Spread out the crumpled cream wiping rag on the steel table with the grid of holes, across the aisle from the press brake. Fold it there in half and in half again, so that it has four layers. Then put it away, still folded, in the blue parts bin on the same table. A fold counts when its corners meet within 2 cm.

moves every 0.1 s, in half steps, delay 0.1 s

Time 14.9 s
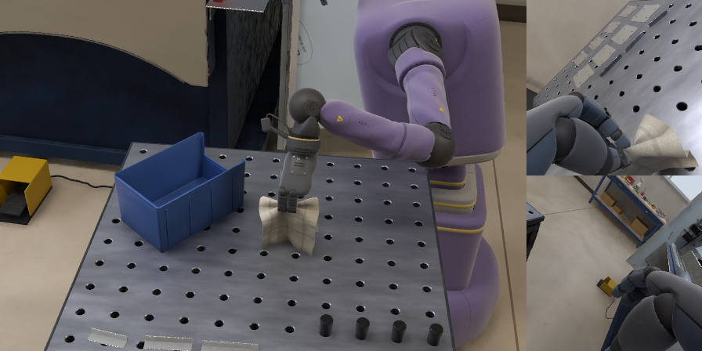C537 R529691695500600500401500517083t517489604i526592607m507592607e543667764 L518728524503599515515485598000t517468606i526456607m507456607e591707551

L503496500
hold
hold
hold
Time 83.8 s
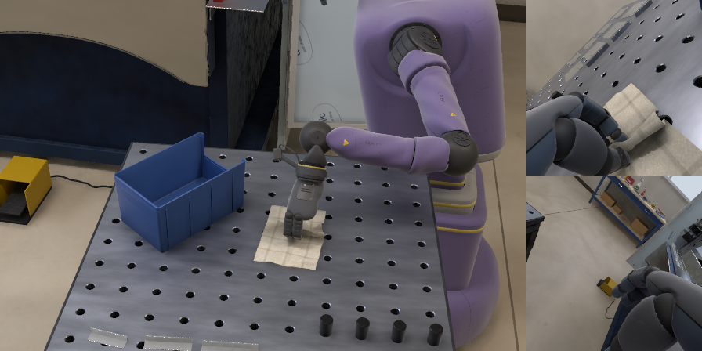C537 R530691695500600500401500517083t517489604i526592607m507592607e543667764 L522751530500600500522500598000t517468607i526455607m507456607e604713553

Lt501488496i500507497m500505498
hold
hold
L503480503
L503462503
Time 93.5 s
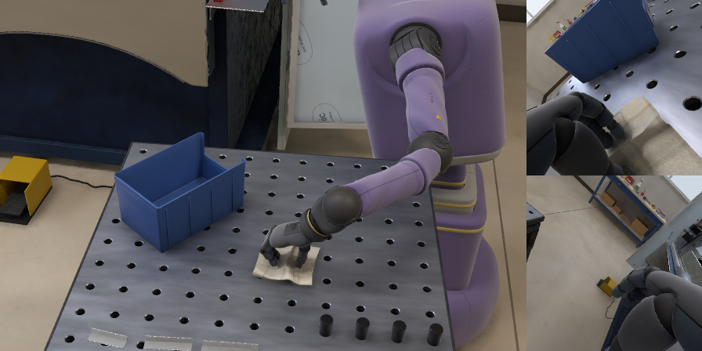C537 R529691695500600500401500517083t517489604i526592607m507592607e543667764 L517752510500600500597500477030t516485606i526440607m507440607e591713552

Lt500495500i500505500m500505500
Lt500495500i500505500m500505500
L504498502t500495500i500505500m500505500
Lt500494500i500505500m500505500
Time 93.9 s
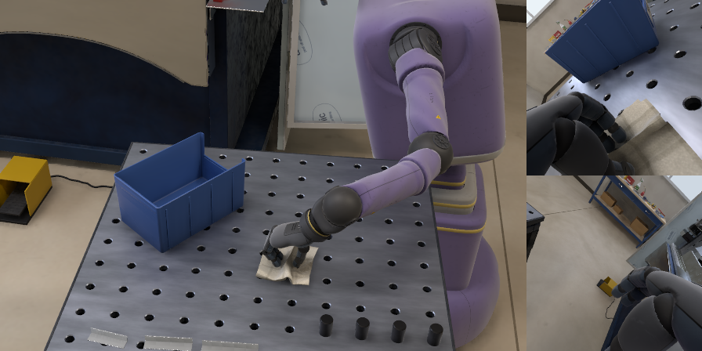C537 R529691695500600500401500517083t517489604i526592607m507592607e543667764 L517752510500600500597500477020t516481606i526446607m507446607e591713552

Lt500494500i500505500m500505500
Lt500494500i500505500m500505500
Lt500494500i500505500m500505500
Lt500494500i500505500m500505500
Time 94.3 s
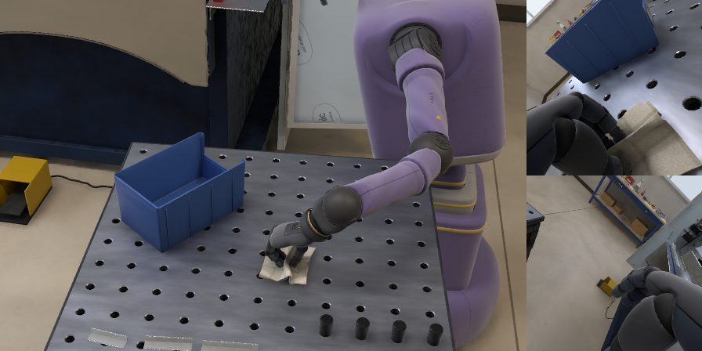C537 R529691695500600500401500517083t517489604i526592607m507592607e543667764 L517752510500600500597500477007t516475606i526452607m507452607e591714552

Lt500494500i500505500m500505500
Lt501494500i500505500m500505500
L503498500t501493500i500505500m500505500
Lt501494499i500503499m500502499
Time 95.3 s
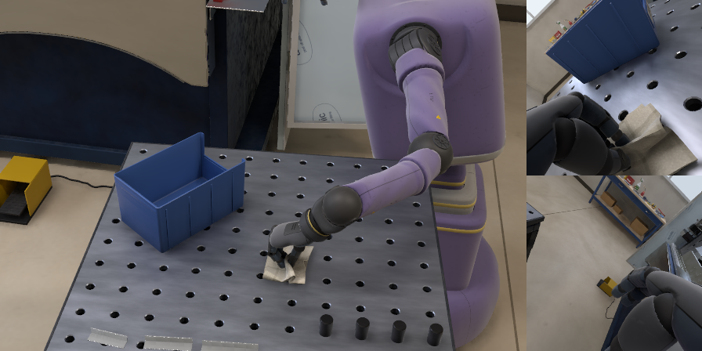C537 R529691695500600500401500517083t517489604i526592607m507592607e543667764 L517751510500600500597500477000t516471607i526457608m507457608e591713552

L495444507i500507497
L495446507500502500500t501489497m500505498
L498466504
hold
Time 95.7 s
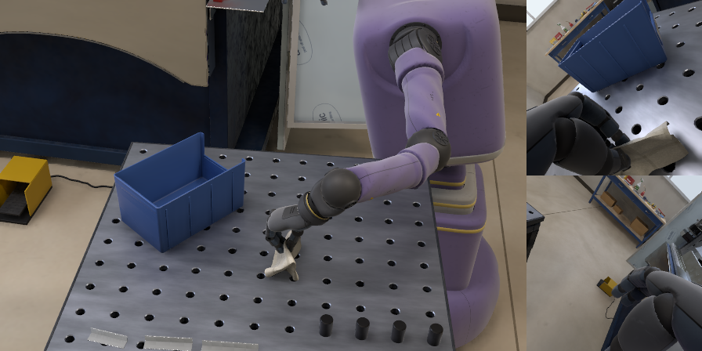C537 R529691695500600500401500517083t517489604i526592607m507592607e543667764 L516742510500600500597500477000t516471607i526456608m507456608e589711552

hold
hold
hold
hold
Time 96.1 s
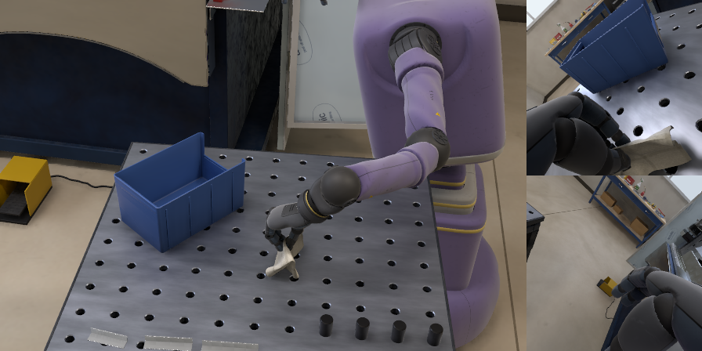C537 R529691695500600500401500517083t517489604i526592607m507592607e543667764 L516741510500600501597500477000t516471607i526457608m507457608e588710551

hold
L494490505503504513500
L483486511508506528500
L479486512511508532500
L479484512511508532500
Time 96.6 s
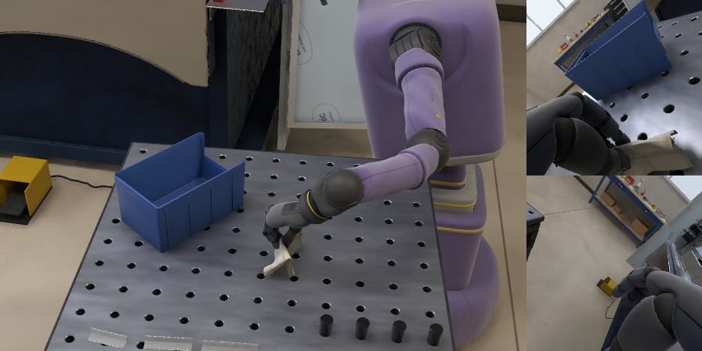C537 R529691695500600500401500517083t517489604i526592607m507592607e543667764 L513739511490599503596510475000t516471607i526457608m507457608e589712552

L481484511509508532500
L481486511509508532500
L478486511511508532500
L481488511511508532500
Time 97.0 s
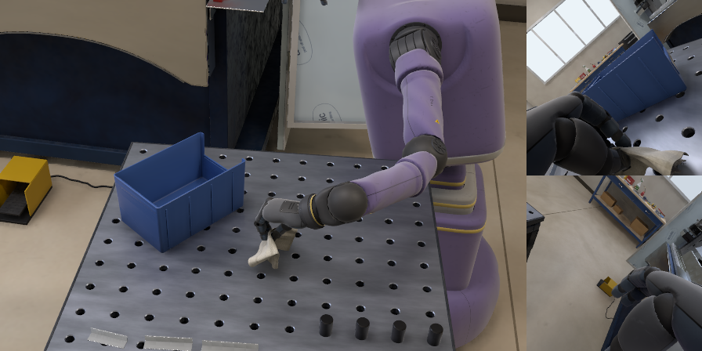C537 R529691695500600500401500517083t517489604i526592607m507592607e543667764 L507737514467594512589535470000t516471607i526456608m507456608e588716553

L486494509509508529500e485510504
L495504504506508523500e485506504
L513518497504504515500
L529534491
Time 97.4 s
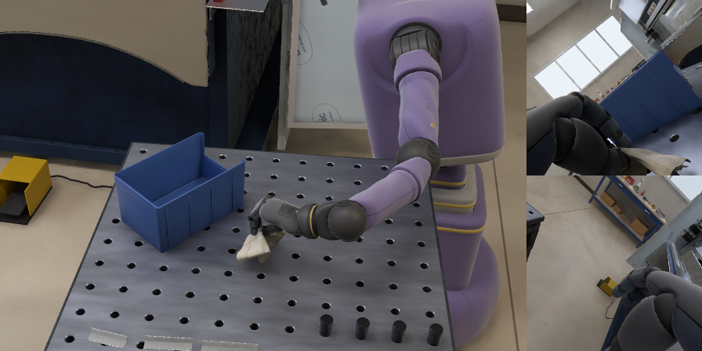C537 R529691695500600500401500517083t517489604i526592607m507592607e543667764 L503737516450584521577555468000t516471607i526456608m507456608e585718554

L537536488
L541532487
L542526485
L544524484
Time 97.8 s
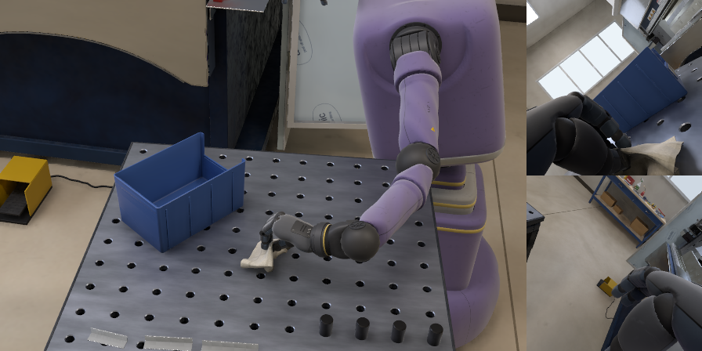C537 R529691695500600500401500517083t517489604i526592607m507592607e543667764 L510745513448582522576557468000t516471607i526456608m507456608e586722555

L544520484
L542516485
L528506492
hold
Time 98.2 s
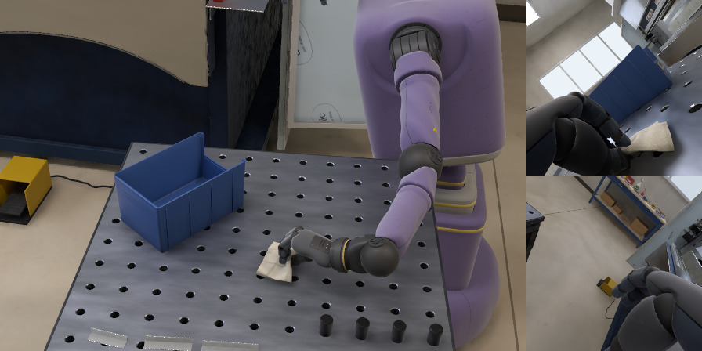C537 R529691695500600500401500517083t517489604i526592607m507592607e543667764 L519750509448582522576557469000t516471607i526456608m507456608e587722554

L503496503
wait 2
Lt501494498i500501498m500500499
Lt500502499i500492499m500491500
Lt500507499i500485499m500486499
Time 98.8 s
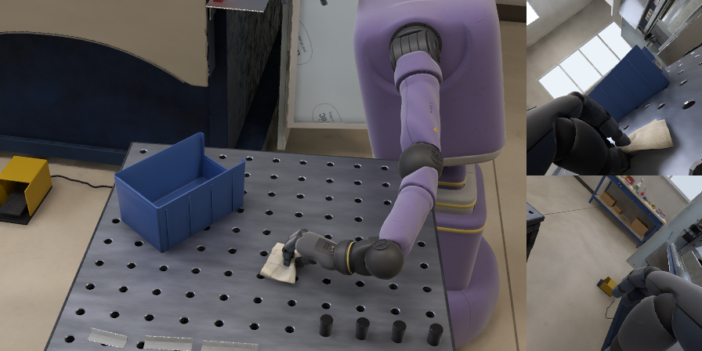C537 R529691695500600500401500517083t517489604i526592607m507592607e543667764 L520750509448582522576557468000t517470607i526455608m507455608e587721554

Lt500509499i500486499m500487499
Li500492499
hold
hold
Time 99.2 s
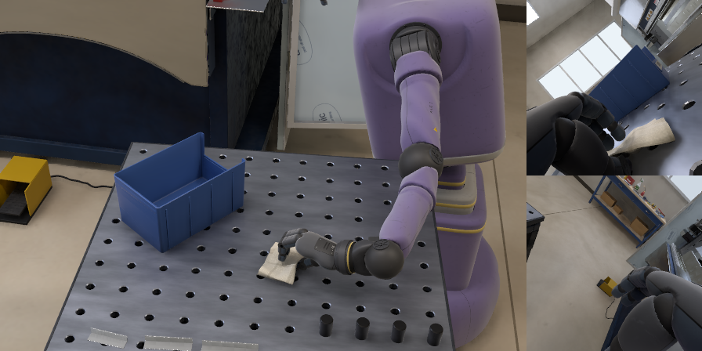C537 R529691695500600500401500517083t517489604i526592607m507592607e543667764 L520750509448582522576557468020t517477605i526441607m507441607e587721554

Lt500503500
hold
L504496502t500503501
L517484496t500503501
L531472490t500503501
L534462490499498498500t500501500
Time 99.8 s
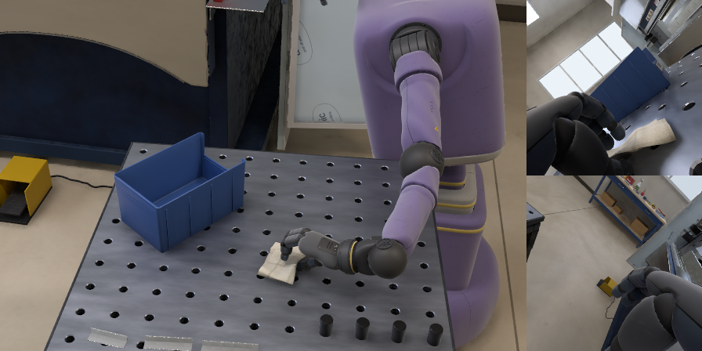C537 R529691695500600500401500517083t517489604i526592607m507592607e543667764 L522748507448582522576557469023t517480606i526441607m507441607e588721554

L530460493499494496500t500499500
L524460498501484492500e555504501
L518458500501476489500
L517454501501472486500t500499500
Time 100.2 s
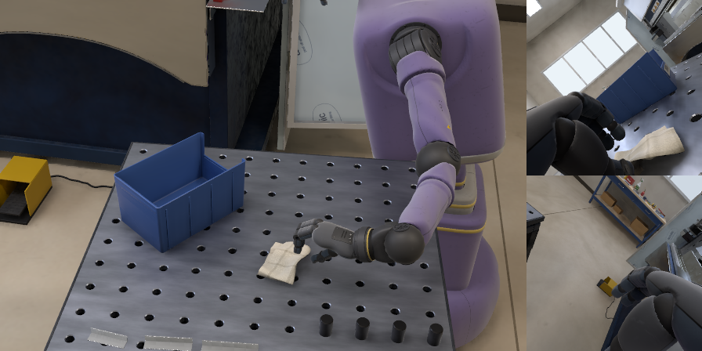C537 R529691695500600500401500517083t517489604i526592607m507592607e543667764 L528740505451585517582552475023t517479606i526441607m507441607e596720554

L513452500501472486500
L513452500501472486500
L516454500501470486500
L516454500500470484500
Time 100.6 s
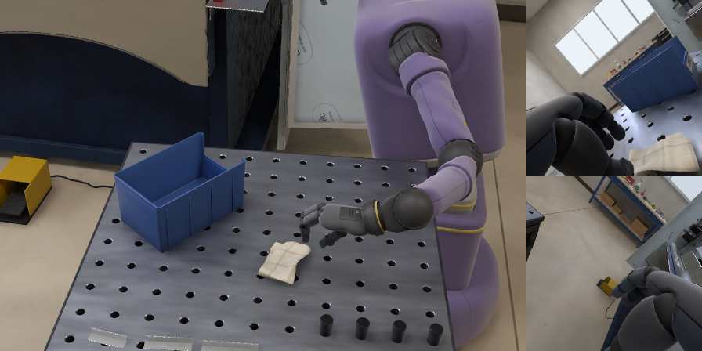C537 R529691695500600500401500517083t517489604i526592607m507592607e543667764 L531731504457590507590543495022t517479606i526441607m507441607e608720555

L513454500500472484500
L512454498501472486500
L513454500501470486500
L513452500500470484500e504482499
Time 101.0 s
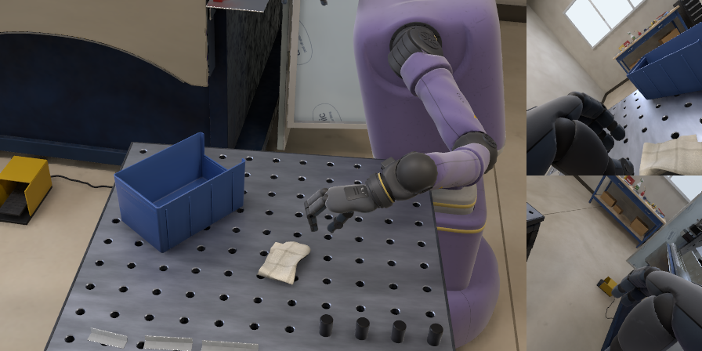C537 R529691695500600500401500517083t517489604i526592607m507592607e543667764 L534721503467594499593533515022t517479606i526441607m507441607e614715555

L513452500500472484500e493486495
L512454498501472486500e486488493
L513458497500472487500e482488491
L510472499501482492500e488492495
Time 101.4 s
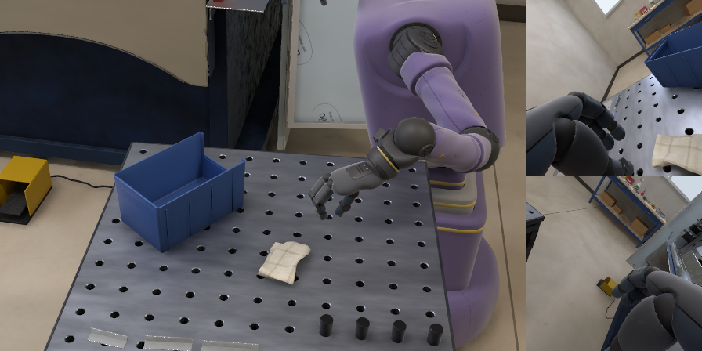C537 R529691695500600500401500517083t517489604i526592607m507592607e543667764 L537711503479597493590522536022t517479606i526441607m507441607e614711555

L504488502
hold
hold
L507516518494488502500t500496500i500504500m500504500
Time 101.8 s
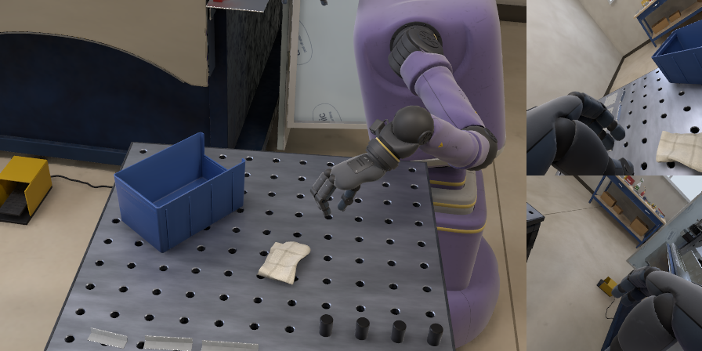C537 R529691695500600500401500517083t517489604i526592607m507592607e543667764 L537709502482598492589520541022t517479606i526441607m507441607e613710554

L511534532491476505500t500496499i500503499m500501499e535552523
L514542538492472506500t500496500i500504500m500504500e536560527
L509542539494470508500t500497500i500502500m500501500
L509542539494470508500t500499500m500501500
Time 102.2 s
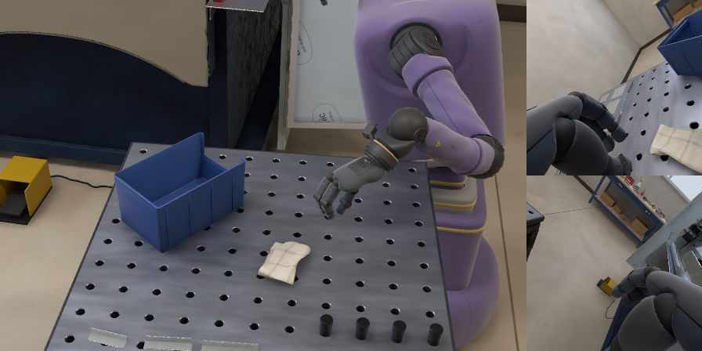C537 R529691695500600500401500517083t517489604i526592607m507592607e543667764 L539717508480597483580526555015t517475605i526445606m507445606e619719558

L511540538492472509500t500497499i500502499m500501500
L511542538491472508500t500501500i500501500
L508542538492470506500t500501500
L508542538492470506500
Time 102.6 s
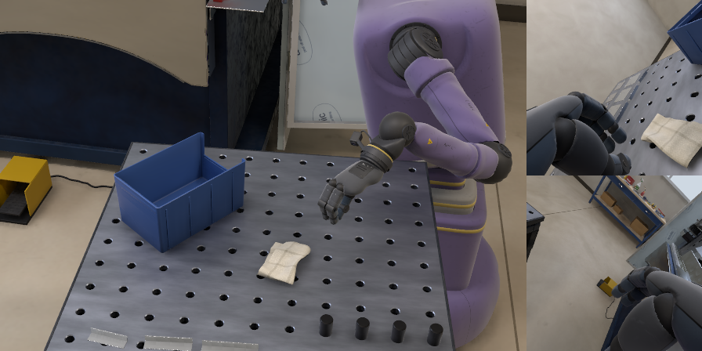C537 R530691695500600500401500517083t517489604i526592607m507592607e543667764 L541727516479594472564535568012t517473605i526446606m507446606e627727565

L510542536492470506500
L511542538492470509500
L511540538491470508500
L510540536492470506500
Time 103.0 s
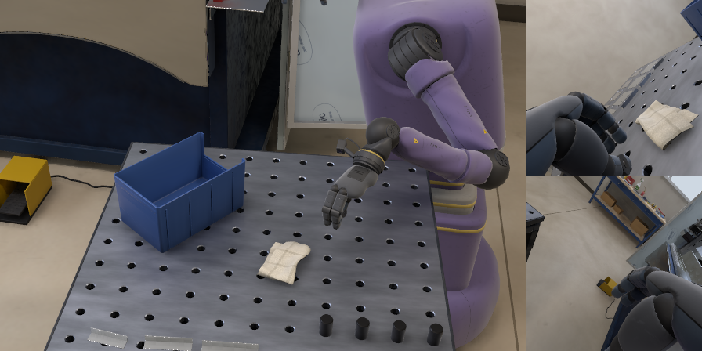C537 R529691695500600500401500517083t517489604i526592607m507592607e543667764 L542736524481590462545543579013t517474605i526446606m507446606e630736571

L507538533492474506500
L505522522495484504500
L504504507498494501500
hold
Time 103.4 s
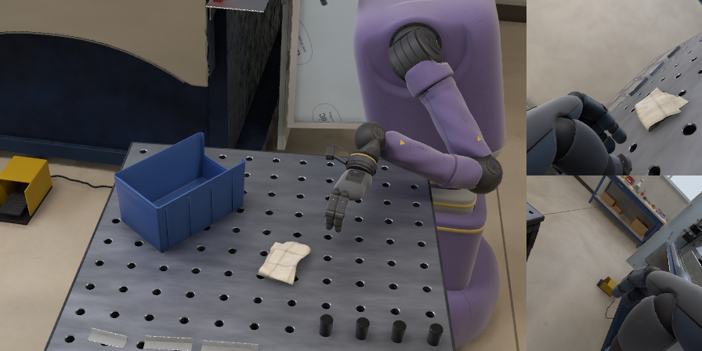C537 R529691695500600500401500517083t517489604i526592607m507592607e543667764 L543743530484588455530548582013t517474605i526446606m507446606e628743576

hold
L495500488513504494500t500504500i500495500m500495500
L489502475527508488500
L486502470531510487500
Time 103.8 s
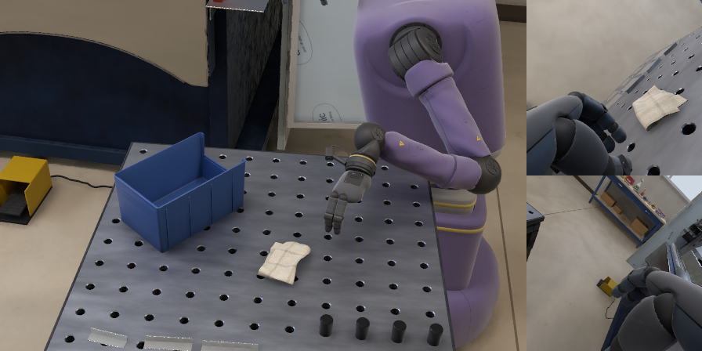C537 R530691695500600500401500517083t517489604i526592607m507592607e543667764 L542744528486591461533541585017t517476605i526444606m507444606e627742574

L487500472531512487500e468466462
L487500472531512487500
L487502472530510486500
L485504473528508487500
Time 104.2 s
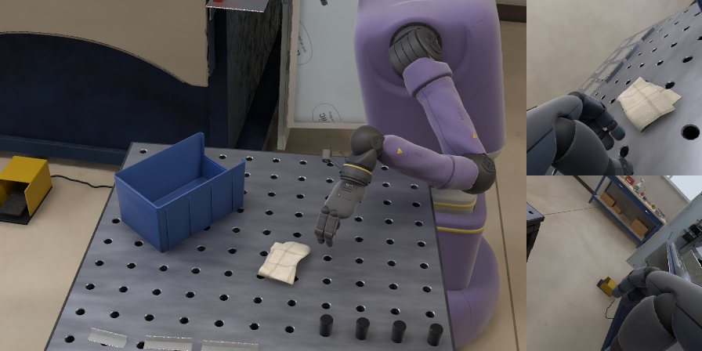C537 R530691695500600500401500517083t517489604i526592607m507592607e543667764 L539745522494599485543516589022t517478605i526441606m507441606e621736567

L486506478525508489500
L490512485515506496500
L494516492504502499500
hold
